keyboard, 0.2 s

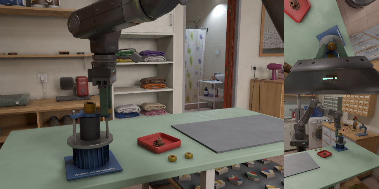R -104 144 661, -1 100 1, -4 1 -100, 39. Camera 318, 0 16 99, 100 1 0

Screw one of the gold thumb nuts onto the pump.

> x4
